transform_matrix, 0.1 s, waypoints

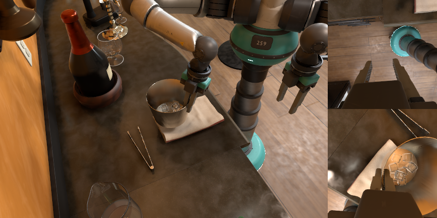R 345 -173 137, 15 -18 -97, -18 -97 15, 5. L 271 117 186, 0 -1 -100, -70 -71 0, 44. Camera 844 13 773, -56 -31 -77, -39 92 -8
right matrix: 0.973 -0.177 0.150 0.345 -0.150 -0.973 -0.176 -0.173 0.178 0.149 -0.973 0.137; gripper: 0.005
left matrix: 0.712 -0.703 0.000 0.271 -0.702 -0.712 -0.006 0.117 0.004 0.005 -1.000 0.186; gripper: 0.044

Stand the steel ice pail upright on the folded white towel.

right matrix: 0.972 -0.180 0.154 0.326 -0.154 -0.974 -0.167 -0.138 0.180 0.139 -0.974 0.129; gripper: 0.000
left matrix: 0.712 -0.702 0.001 0.270 -0.702 -0.712 0.000 0.118 0.001 0.000 -1.000 0.186; gripper: 0.045
